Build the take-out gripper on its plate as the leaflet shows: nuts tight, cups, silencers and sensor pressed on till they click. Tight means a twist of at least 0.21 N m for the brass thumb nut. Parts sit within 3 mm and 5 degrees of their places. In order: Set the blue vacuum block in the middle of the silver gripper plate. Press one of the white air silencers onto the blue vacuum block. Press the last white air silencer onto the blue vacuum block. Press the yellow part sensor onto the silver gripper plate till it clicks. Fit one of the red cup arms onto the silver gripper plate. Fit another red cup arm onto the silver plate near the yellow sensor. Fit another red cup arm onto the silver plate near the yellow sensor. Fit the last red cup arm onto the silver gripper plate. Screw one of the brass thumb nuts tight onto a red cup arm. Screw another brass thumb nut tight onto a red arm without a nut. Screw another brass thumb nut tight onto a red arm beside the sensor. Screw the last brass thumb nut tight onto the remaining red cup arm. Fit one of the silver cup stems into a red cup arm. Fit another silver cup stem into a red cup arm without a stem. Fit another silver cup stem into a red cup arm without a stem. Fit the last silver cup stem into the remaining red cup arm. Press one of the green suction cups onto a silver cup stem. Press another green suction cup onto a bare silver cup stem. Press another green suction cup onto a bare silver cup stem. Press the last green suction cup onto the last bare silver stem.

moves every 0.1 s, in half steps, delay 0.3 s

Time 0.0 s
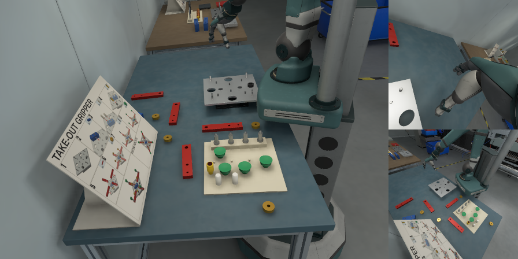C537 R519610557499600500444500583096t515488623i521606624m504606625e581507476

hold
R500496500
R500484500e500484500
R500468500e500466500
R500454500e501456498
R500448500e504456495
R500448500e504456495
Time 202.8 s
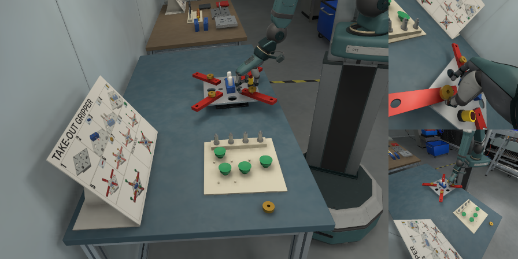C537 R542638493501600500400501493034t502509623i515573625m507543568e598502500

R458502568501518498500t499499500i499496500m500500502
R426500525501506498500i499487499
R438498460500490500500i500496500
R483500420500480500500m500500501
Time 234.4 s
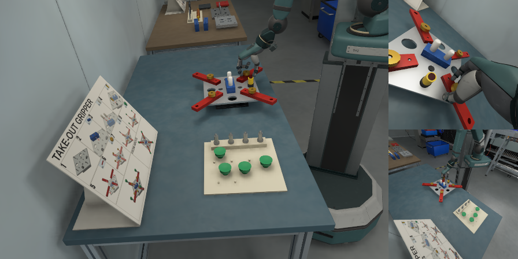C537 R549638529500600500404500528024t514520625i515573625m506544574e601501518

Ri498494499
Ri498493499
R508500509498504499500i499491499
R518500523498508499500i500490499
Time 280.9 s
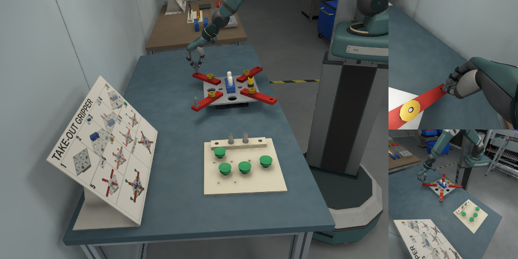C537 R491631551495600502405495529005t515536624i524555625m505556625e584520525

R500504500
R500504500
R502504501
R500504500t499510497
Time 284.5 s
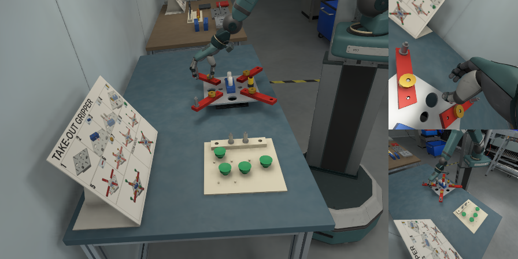C537 R500629514494600501401494508040t515519624i524574625m506574625e588511511

R523502389498480499500
R525500390498480499500
R525500388499480502500
R525502388499478502500
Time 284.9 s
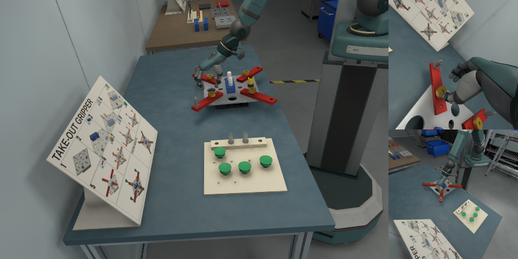C537 R505629492494600500400494494040t515519624i524574625m506574625e590509502

R525504388500478500500
R525504390498480499500
R525504390498480499500
R525504388498480499500
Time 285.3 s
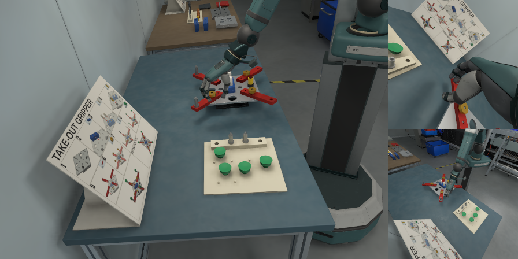C537 R510630470493600499403493479040t515519624i524574625m506574625e592508492

R525506388500478500500
R523512396499480502500
R516534427497486501500
R510550459498494499500
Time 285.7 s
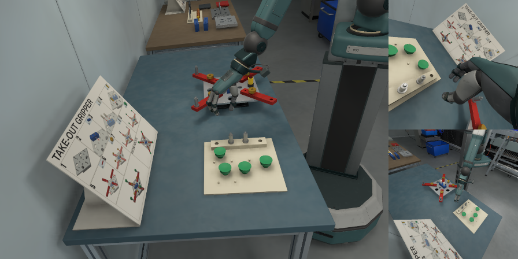C537 R515630448494600498407493464040t515519624i524574625m506574625e593509483

R506540483
R502516494
hold
hold
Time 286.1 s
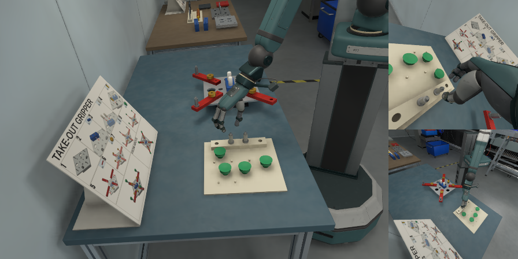C537 R518638435494600497410493457040t515519624i524574625m506574625e591514475

hold
R504520499t500505500i500495500m500494500
R508540501500498500500i500490500m500490500
R504546499i500494500m500495500
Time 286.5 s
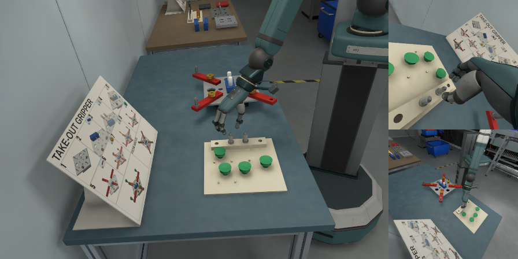C537 R518639435494600497410493457040t515519624i524574625m506574625e591516474

R500538500t500504500i500496500m500495500
R500522500i500498500m500498500
Rt500503500
Rt500501500i500501500
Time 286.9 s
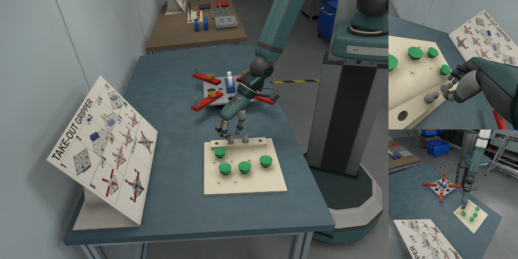C537 R519646434494600497410493456028t515524624i524567625m506567625e588520473

R502500501500500500500t500504499i499499500m500497499
Rt500504500i500496500m500495500
R500500500i500496500
Rt500502501i500496501m500496501
Rt499503500i500496500m500495500
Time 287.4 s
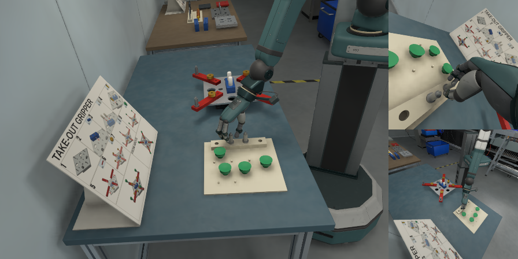C537 R519648435494600497410493456023t516527624i524566625m506564625e587522472

Rt499504500i500495500m500495500
Rt500505500i500495500
Rt500504500m500499500
Rt500503499i500499499m500497499
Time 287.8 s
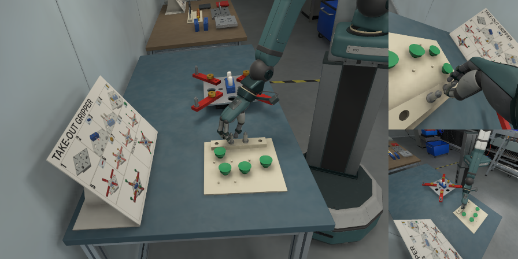C537 R519648435494600497410493456014t515531624i524561626m506559626e587522472

Rt501507497i499497498m500494497
Rt501511496i499495497m499493496
Ri499495498
Rt501511496m499494497
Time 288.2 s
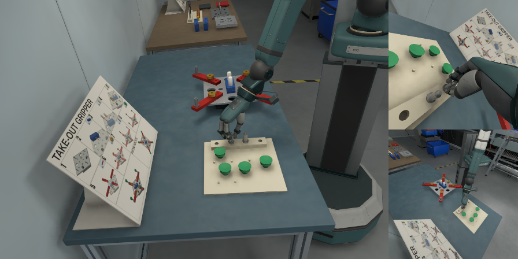C537 R519648435494600497410493456008t515534625i524557626m506557626e587522472

Rt501512497
Rt500511497
hold
R500496500
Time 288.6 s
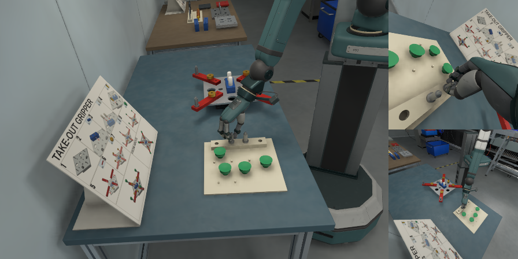C537 R519648435494600497410493456005t516535624i524556624m506555625e587522472

R500472500
R501446503
R509428518500502500500
R522428535500504500500
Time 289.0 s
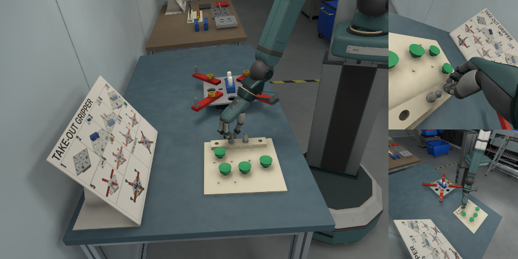C537 R519648435494600497410493456005t516536624i524556625m506555625e587522472

R534450556500508500500t500512496i499495498m500493497
R543476574501510498500t500514495i499494498m500492497
R545490579501512498500t500516494i498493498m500491496
R541494573501512498500
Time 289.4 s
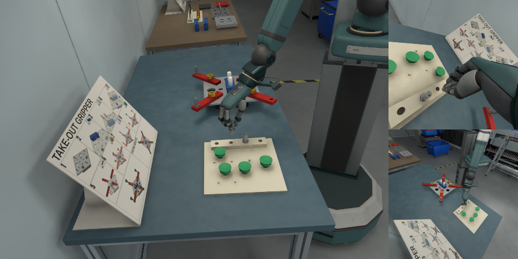C537 R521635438493600497410493457005t516536624i524556625m506555625e593512476

R525498544t500516494i498492497
R509500518
Rt499510497i499495498m500494497
hold
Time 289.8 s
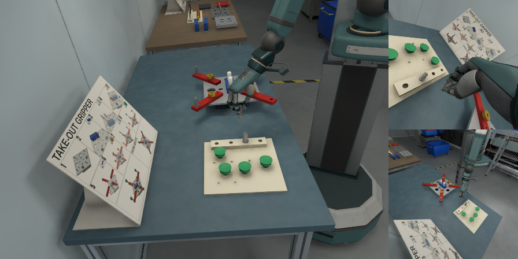C537 R530631453494600497407493465005t516536624i524556625m506555625e599504483

Rt499510497i499496499 B499500500
B490500500
B475500500
B460500500
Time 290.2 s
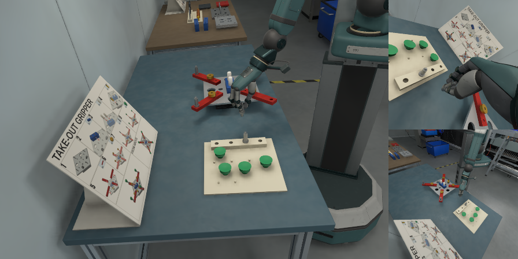C537 R531631455494600498406493466005t515535624i524556625m507555625e599503484

Rt499509497 B452500500
Ri499497499 B452500500
Rm499495498 B461500499
B476500499
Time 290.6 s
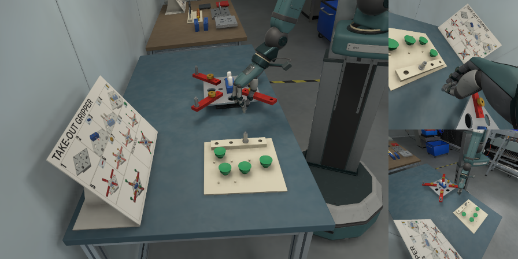C537 R535631463494600498406494465005t515535624i524556625m507556625e603503492

B492500504
B503500517
B507500535
B509500551
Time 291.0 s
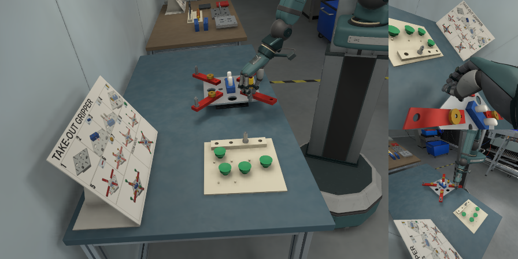C537 R542631478494600497406493466006t515535624i523556625m506556625e610503507

R502498501m500494497 B510501563
B512501569
B512501570
B512501564
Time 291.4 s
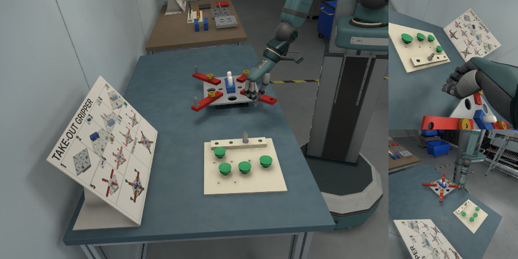C537 R547631465494600497410494458006t515535624i523556625m506556625e612503500

B509501554
B507500540
B504500523
hold
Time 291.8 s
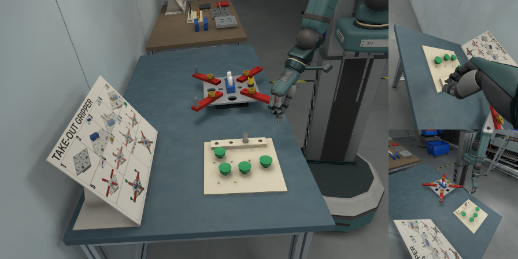C537 R562631438495600496420494441005t515535624i523556625m506556625e620503485

R499500502
hold
hold
hold
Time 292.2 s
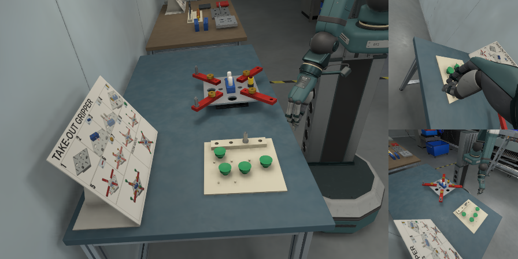C537 R570631428495600496425494435005t515535624i523556625m506556625e623503480

R494494536500508500500
R490490573501516498500
R487486593501520498500
R484486596501520498500t499511496i499496498m500493496
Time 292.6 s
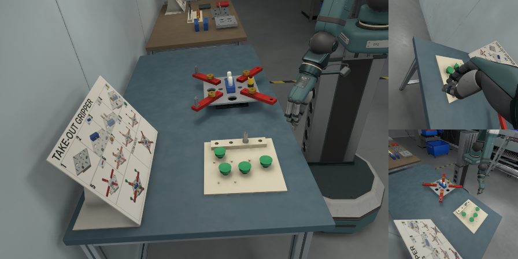C537 R570631429495600496424494435005t515535624i523556625m506556625e623503480

R479488594501522498500t499512496i499495498m500492496
R474488595501524498500t499514495i499494498
R475486599501524498500t500516494m499491495
R480486601501524498500i499494498
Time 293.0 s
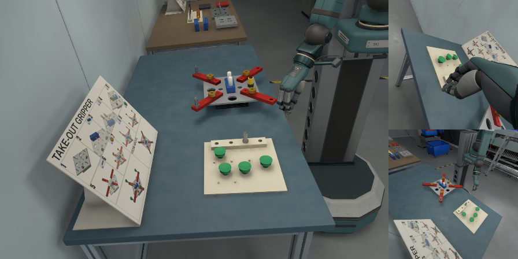C537 R567629445496600496417494445005t515535624i523556625m506556625e624499488

R487488601501524498500
R492492597501524498500
R496512573501518498500
R499532546500510500500
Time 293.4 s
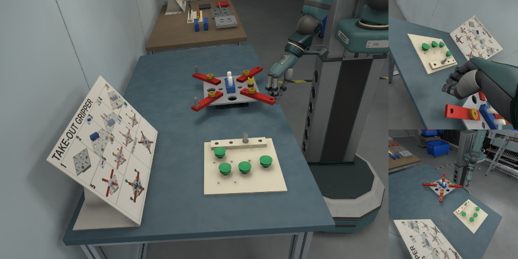C537 R563626464497600497408495460005t515536624i524556625m506556625e624496497

R499530523
R497512509500502500500t499509497i499497499m500493497
hold
hold
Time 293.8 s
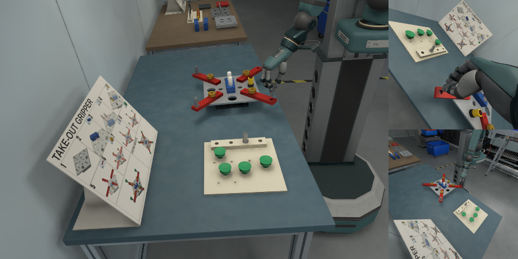C537 R562628479497600497404496472005t515536623i524556625m506556625e622496502

hold
hold
hold
hold
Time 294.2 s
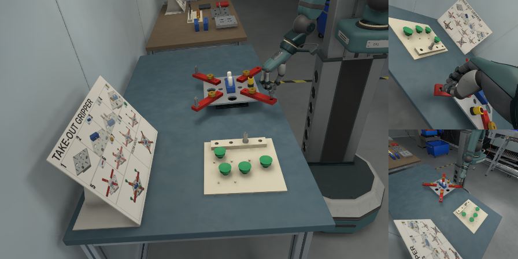C537 R562630480497600497404496473005t514536624i524556625m507556625e621497503

R499502497500498500500
R500504494
R499506496
hold
R500504500
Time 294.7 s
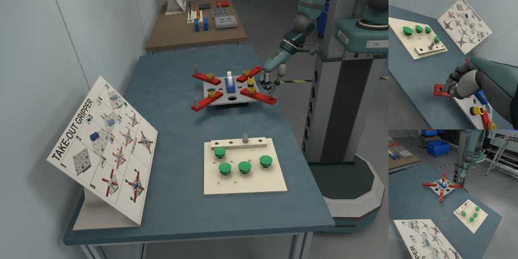C537 R562630480497600497404496473005t514536624i524556625m507556625e620497502

R500504500
R500506500
R500504500
R500504500
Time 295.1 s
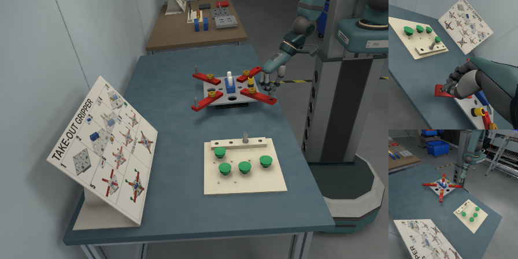C537 R562631479497600497404496472005t514536624i524556625m507556625e619497502

R500504500
R500508500
R500510500t500510497
R500510500
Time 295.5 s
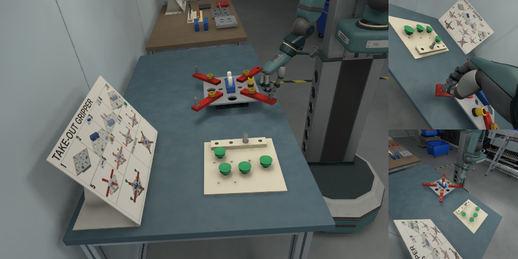C537 R562632479497600497404496472005t514536624i524556625m507556625e619498502

R500510500
R500510500
R500510500
hold
